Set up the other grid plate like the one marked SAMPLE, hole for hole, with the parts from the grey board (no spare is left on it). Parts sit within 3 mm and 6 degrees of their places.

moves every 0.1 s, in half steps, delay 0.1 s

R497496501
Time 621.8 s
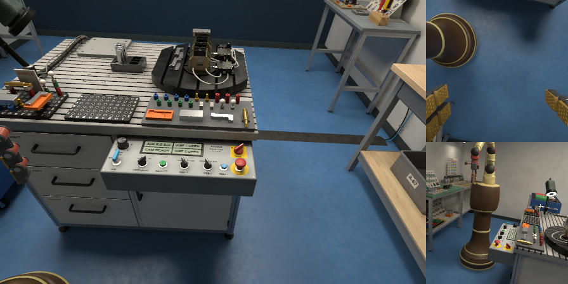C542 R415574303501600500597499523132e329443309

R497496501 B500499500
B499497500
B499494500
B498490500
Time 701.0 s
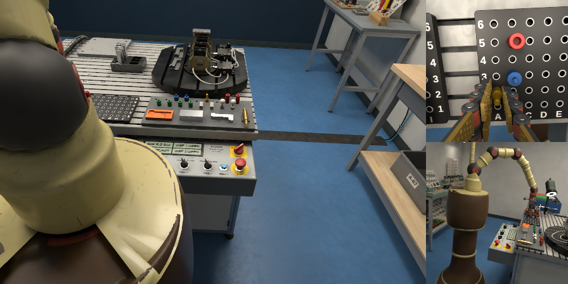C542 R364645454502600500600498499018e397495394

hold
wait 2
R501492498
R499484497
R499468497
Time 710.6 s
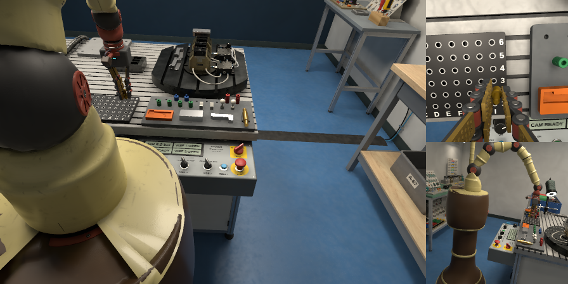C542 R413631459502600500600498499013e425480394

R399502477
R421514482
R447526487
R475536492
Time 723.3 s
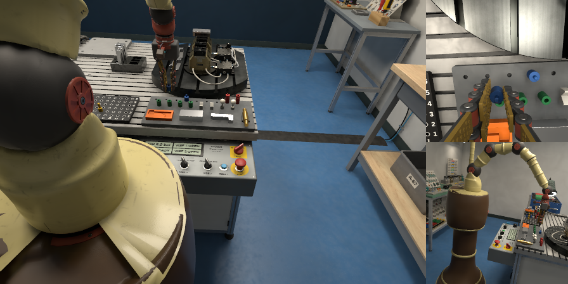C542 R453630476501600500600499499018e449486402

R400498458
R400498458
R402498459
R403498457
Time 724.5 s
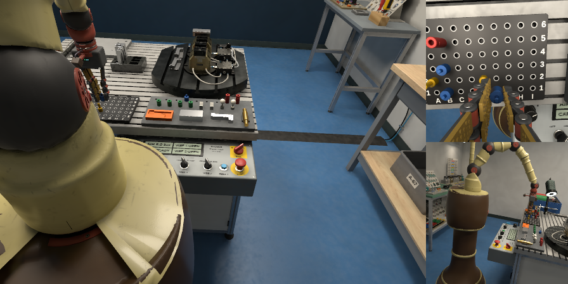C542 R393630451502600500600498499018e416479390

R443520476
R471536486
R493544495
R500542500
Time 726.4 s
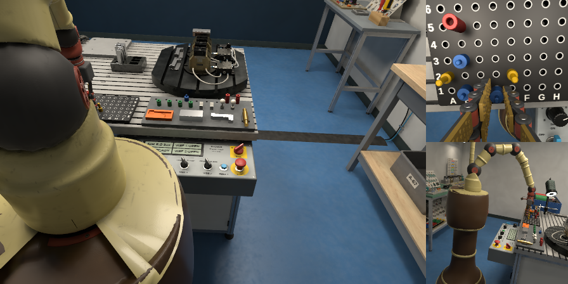C542 R383642447501600500600499499018e407487392

hold
R504498500
R504500500
R503502499
R503502499
R503502499
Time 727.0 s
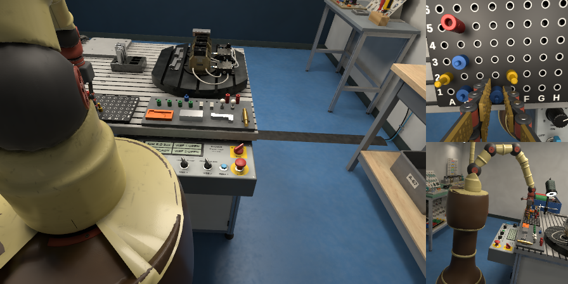C542 R383643448501600500600499499018e407487392

R503504499
R503502499
R503502497
R503502497
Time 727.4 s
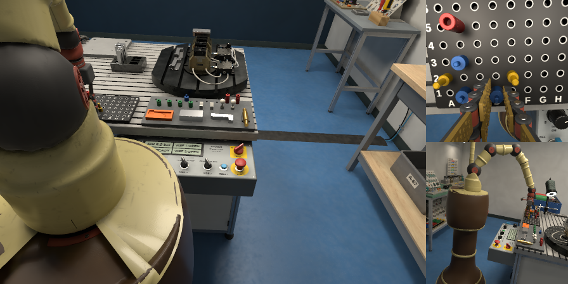C542 R383644448501600500600499499018e407488392

hold
hold
hold
R503496499500498500515
R503496499500498500512
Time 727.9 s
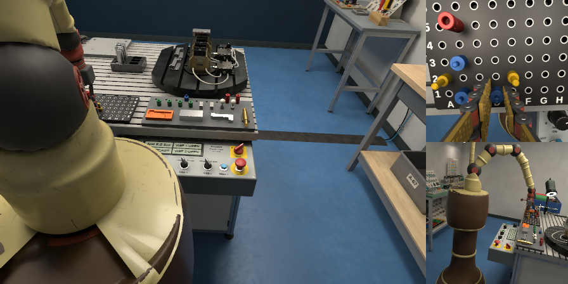C542 R383645448501600500600499499018e407489393

hold
hold
hold
hold
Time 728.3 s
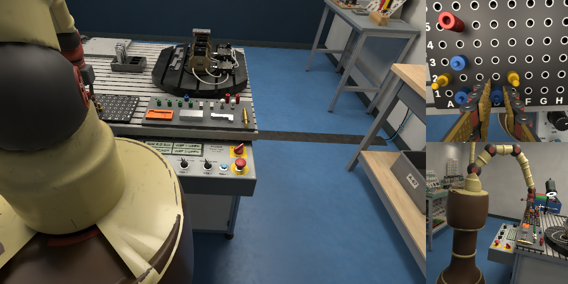C542 R383644448501600500600499500020e407489393

hold
hold
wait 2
R503490497
R503482497
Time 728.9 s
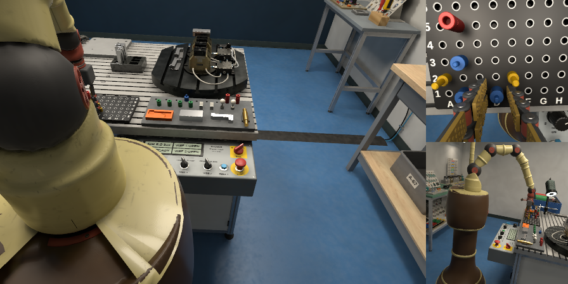C542 R383644448501600500600499500030e407489393

R501466498
R503454499
R508444501
R523444503
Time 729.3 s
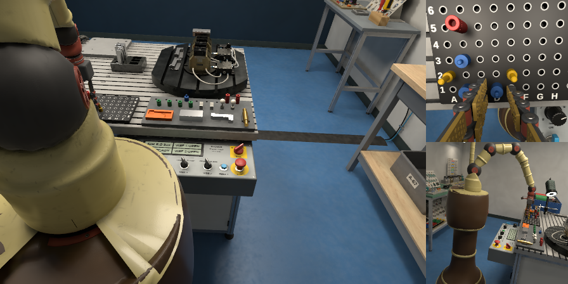C542 R383639448501600500600499500030e408485391

R553458513
R582478526
R604494532
R608496537
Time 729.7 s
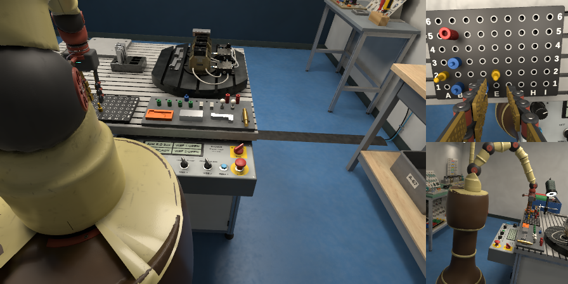C542 R392631450501600500600499500030e414479389

R607496538
R608496537501500498500
R608496537
R611496536
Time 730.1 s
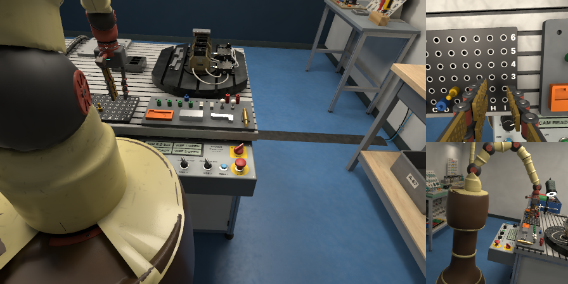C542 R413631458500600500600500500030e426480393

R611496536
R608496532
R605496533
R604498532
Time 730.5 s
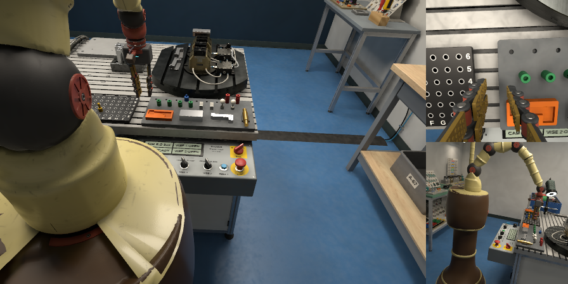C542 R435631466501600500600499500030e438482397

R601496533
R594498529
R584498527
R572498524
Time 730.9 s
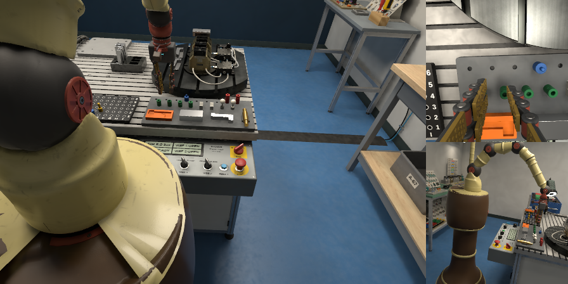C542 R455631473501600500600499500030e449485400

R560494518
R549494512
R537494509
R529498508
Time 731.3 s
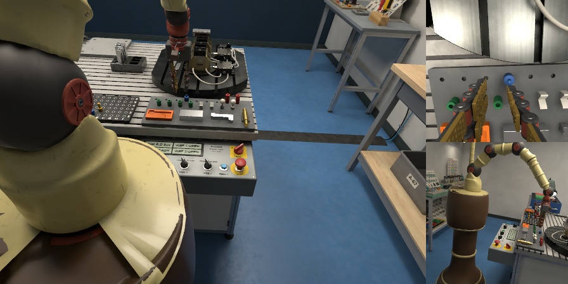C542 R468631477501600500600499500030e456488402

R518506503
R511510500
R503510499
R498510499
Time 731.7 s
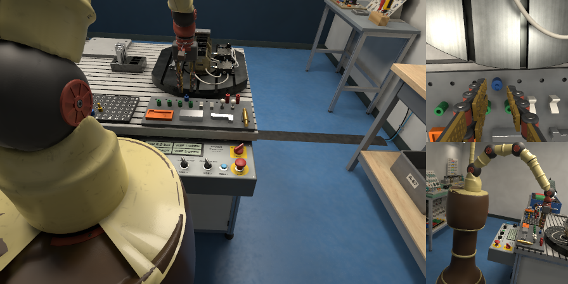C542 R473633479501600500600499500030e459491403

R497510497
R499508497
hold
R499500497
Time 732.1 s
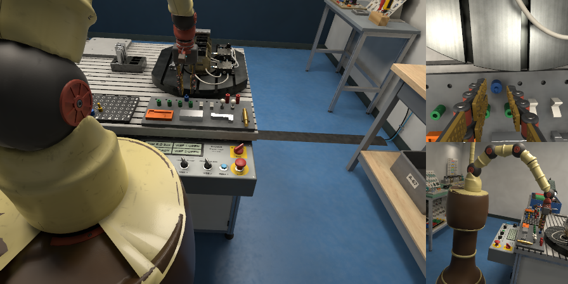C542 R473635479501600500600499500030e459492404

hold
hold
hold
hold
hold
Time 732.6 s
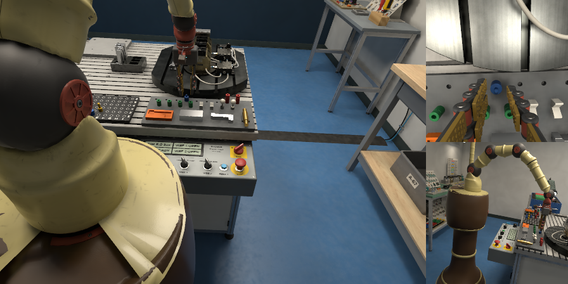C542 R473636479501600500600499500030e459493404

R497496497
R495496496
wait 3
R499500497
R499504497
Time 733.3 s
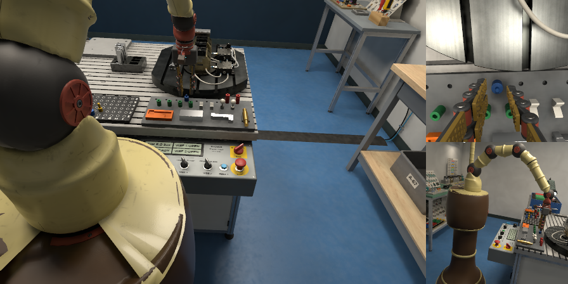C542 R473636479501600500600499500030e459492404

R500512496500502500500
R500518496
R498522495
R497520497
